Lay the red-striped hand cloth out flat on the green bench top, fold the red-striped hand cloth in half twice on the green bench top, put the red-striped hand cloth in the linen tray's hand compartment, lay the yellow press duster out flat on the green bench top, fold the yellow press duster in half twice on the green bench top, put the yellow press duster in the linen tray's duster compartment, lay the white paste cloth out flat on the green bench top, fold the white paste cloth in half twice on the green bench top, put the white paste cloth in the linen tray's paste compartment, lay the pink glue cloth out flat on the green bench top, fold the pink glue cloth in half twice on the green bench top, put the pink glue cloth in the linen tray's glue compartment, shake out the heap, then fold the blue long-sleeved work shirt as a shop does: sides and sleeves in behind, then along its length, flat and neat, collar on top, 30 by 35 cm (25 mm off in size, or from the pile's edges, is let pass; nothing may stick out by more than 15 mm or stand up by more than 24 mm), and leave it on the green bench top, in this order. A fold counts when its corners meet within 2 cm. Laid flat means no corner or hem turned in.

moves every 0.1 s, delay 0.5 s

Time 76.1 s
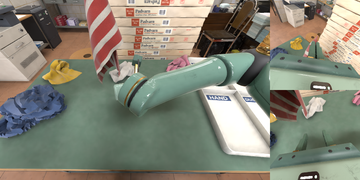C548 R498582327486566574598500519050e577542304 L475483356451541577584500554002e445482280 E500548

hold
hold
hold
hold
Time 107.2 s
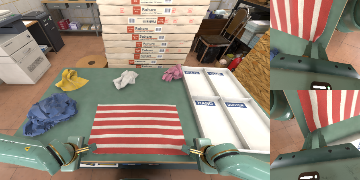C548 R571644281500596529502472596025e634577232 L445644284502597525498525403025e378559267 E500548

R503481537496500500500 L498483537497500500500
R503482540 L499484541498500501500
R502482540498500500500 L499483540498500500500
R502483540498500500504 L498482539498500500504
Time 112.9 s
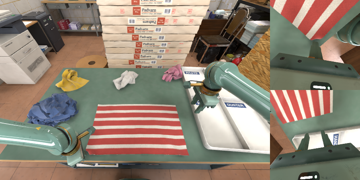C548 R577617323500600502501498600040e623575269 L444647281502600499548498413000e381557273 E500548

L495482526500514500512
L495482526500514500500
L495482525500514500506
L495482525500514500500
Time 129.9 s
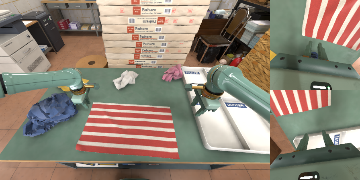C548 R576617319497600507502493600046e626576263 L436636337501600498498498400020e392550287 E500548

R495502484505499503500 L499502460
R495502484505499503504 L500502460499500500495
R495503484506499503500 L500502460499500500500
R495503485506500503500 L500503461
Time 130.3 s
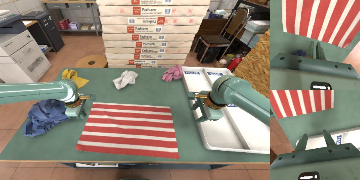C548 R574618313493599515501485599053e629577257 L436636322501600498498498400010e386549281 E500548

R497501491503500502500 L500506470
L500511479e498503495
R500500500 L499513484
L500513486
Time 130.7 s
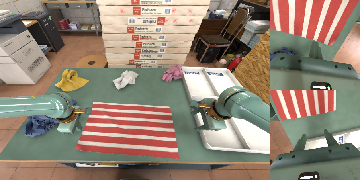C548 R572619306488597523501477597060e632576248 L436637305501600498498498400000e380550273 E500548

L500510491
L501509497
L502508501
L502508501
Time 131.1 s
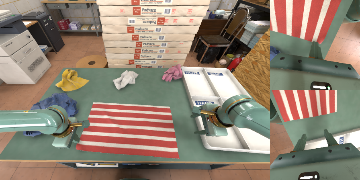C548 R571620303486595527502473596060e634575243 L436641293501600498498498400000e376552267 E500548

L501508501
L501506502
L501499501
L500491500
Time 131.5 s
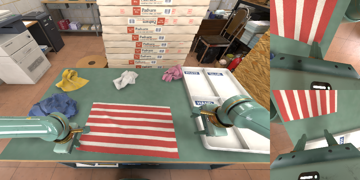C548 R571620303486595527502473596060e634575243 L436646290501600497498498400000e377554267 E500548

L500487500
L500486500501500500520
L498483501505500498500
L495479502509501495531
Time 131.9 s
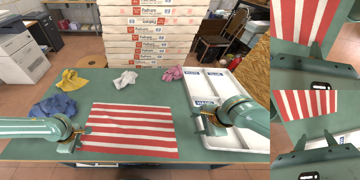C548 R571620303486595527502473596060e634575243 L437648291501600497498497400000e378556269 E500548

L493477501511501494500
L492477501512501494519
L492476502512501493500
L493477502511501494500
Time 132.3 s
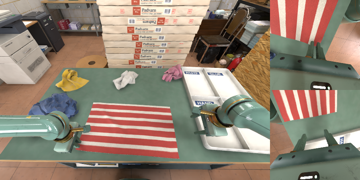C548 R571620303486595527502473596060e634575243 L437642291502600501498501400020e376553265 E500548

L496486500507500496500
L499495500
hold
hold
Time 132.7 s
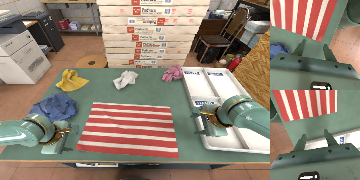C548 R571620303486595527502473596060e634575243 L433631292512598517497518402059e369548249 E500548

R500500500
R500501499 L499501499
Re498499496 Le501496503
Re497496494 Le502491506
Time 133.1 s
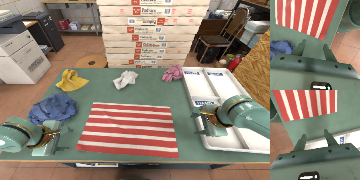C548 R571620303486595527502473596060e634575243 L432628292515596523498524403059e367546243 E500548

Re495494493 Le503488508
Re495493493 Le503488508
R500500500e495492493 Le503488508
R500500500e496492494 Le503489507
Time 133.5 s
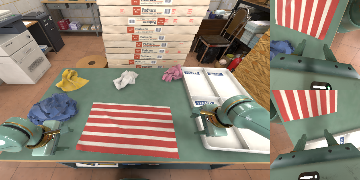C548 R571621303486595527502473596060e634575243 L432628292515596523498524403059e367546243 E500548

R500499500e496493495 L500499500e503491505
L500498500
hold
hold
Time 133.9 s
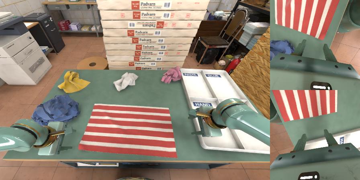C548 R571628305486595527502473596060e632580243 L432635294515596523498524403059e368549248 E500548

hold
hold
R491509489506499502504 L503508497505501499510
R483519478511498504508 L506517494511501498520
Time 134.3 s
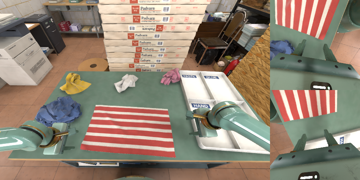C548 R571633307486595527502473596060e630582242 L432640296515596523498524403059e369550251 E500548

R479524472514497505500 L508520491513502497500
R479524472514497506504 L508519491513502497509
R478525473514497506500 L508520491513502497500
R479525473513497505504 L508520491514502496510
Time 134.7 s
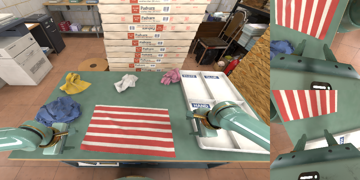C548 R570634305485594529501470596064e630582239 L433641295516595526498526404070e369551250 E500548

R479526471513497505500 L508520491514502496500
R480525471514498505504 L508520490513502497510
R480525473514498505500 L510528490512501496500
R505494509495501499500 L500501501501500500495
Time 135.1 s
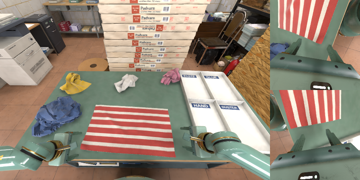C548 R562643295478587545501454589072e629584227 L435648293520589541497542409088e370555250 E500548

R499500502499500500500 B500500500
B500500499
R505492508502500499500
B500500499
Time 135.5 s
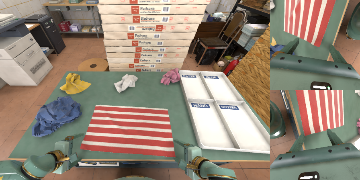C548 R555652285471574561501436577076e623588210 L437651291523582552495555416105e370561249 E500548

R505491506502500499500 L500500501501500500509
R503491503 L500499496
R501494500 L501498492
R498499494 L501498489
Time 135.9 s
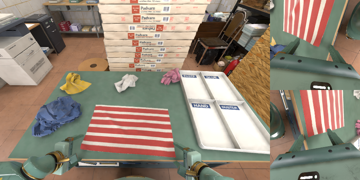C548 R553654283470573561501436577080e621589205 L437651291523582553495555416100e371560248 E500548

R496501493 L500501488502500499500
R495506493502500501500 L501511493505500498500
R494511495503499501500 L504519498507500498500
R494512497503499501500 L505522500508501498500
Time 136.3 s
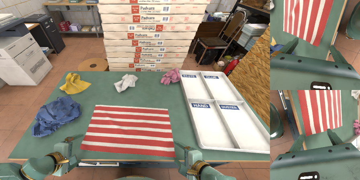C548 R554652283470573562501435576080e622588205 L437650289523582553495555417109e370560248 E500548

R494511497503499502500 L504521500508501498500
R495511496503499502500 L503521500508501497500
R496511496503499501500 L502519500507500498500
R497509498 L501514500
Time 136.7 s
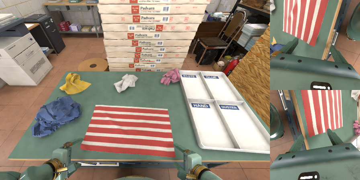C548 R552655280469571564501433574080e619589201 L438654286524578558496560420109e372565247 E500548

R499508499 L500510500
R500508500 L500509501e504504505
R500508501 L500509501
R500508500 L500509500500500500500
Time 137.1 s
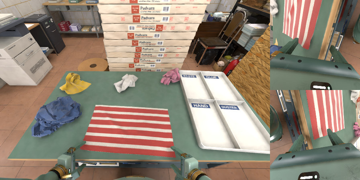C548 R550660279467567566501430571080e615591198 L440663286528570566498569428109e376574248 E500548

R500507500 L500507500
hold
R500501500
hold
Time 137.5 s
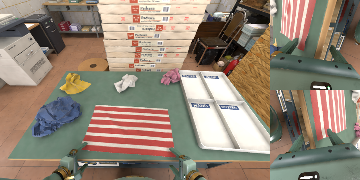C548 R550663279467567567501430571080e613592197 L440667286527569567498570429109e377576249 E500548

hold
R499501498499500501500 L500504498497500500500
R498503497 L500504497496500500500
R498504496499500501500 L500505496
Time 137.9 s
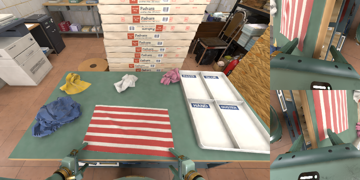C548 R549665279467567567501430571080e612594198 L440669286528568568498571430110e378578249 E500548

R498504496498500501500 L500505496496500500500
R499503497
hold
hold
R500502498499500499496 L500504494495501501493
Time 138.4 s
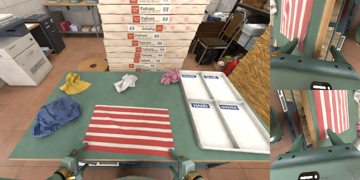C548 R549666278466567566502430572080e612594198 L440669286528568568498571430110e378578249 E500548

R500502497499500499493 L500503492495501501487
R500502495 L499503491
R500503495498500500495 L498505490496500500492
R500502495 L498504491
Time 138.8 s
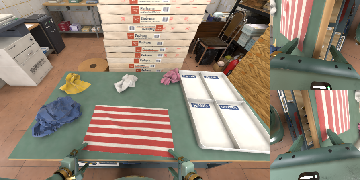C548 R549667278466567566502431572081e611594197 L440669286527568568498571429110e378578249 E500548

R500503495498500500496 L498505490495500500492
R500503495 L499504491
R500503494497500500496 L499505490495499500492
R500502494 L499504490
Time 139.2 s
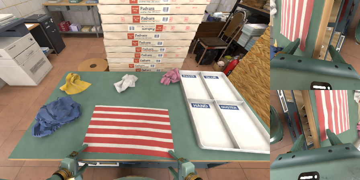C548 R549666277466567566502430571075e611593196 L440668285528569567497571429099e378577249 E500548

R500502495498500499496 L499505489495500500492
R500502496 L499504490
R500502495498500500496 L498504490495500500491
R500502495 L498504491
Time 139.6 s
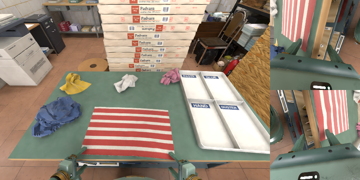C548 R549666276466566567502430571069e610593195 L440667283528568568497571430087e377577247 E500548

R500502495498500500496 L499505490495499500492
R500502495 L499504490
R500502495498500499496 L499505490495500500492
R500502495 L499504491
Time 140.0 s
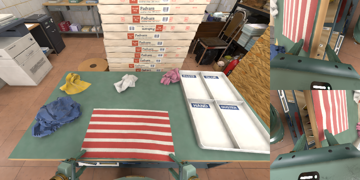C548 R549665274466567566502430571063e610592194 L440666280528568568497571430076e377577246 E500548

R500502495498500500496 L499505490495500500492
R500502496 L499504491
R500502496498500500494 L499504490496500500492
R500499497 L499502493
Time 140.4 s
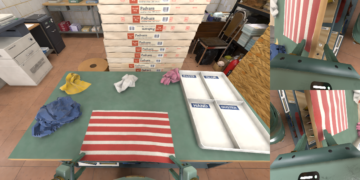C548 R549664273466566566502430571054e610591192 L440664278527568568497571430058e376576245 E500548

R501497498498500500493 L499500495496499500493
R500494500 L499497498
R500494500 L500496499
R500495500
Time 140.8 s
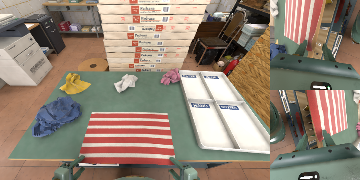C548 R549664272466567566502430572051e611590192 L440664276527569567497571429052e375575244 E500548

hold
R500500500
hold
hold
